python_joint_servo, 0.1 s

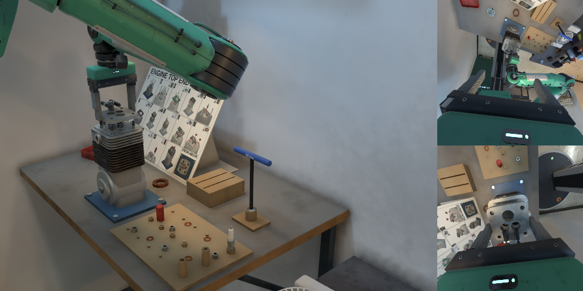R joints 50 34 -78 124 56 -98 8, 396 -97 248, 0 0 -100, -97 24 0, 82. L joints 112 -3 -119 50 -27 103 -135, 603 -61 558, -55 -7 -83, -1 -100 9, 110. Torso joints 822. Base. Camera -347 -987 610, 74 56 -38, 60 -80 -1
right.servo_j([0.873, 0.601, -1.357, 2.168, 0.982, -1.710, 0.132])
right.gripper.move(0.082)
left.servo_j([1.947, -0.061, -2.077, 0.881, -0.474, 1.794, -2.356])
left.gripper.move(0.110)
torso.move(0.822)
base.move(0.000, 0.000, 0.000)

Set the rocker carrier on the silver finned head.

right.servo_j([0.869, 0.599, -1.360, 2.163, 0.976, -1.706, 0.130])
right.gripper.move(0.077)
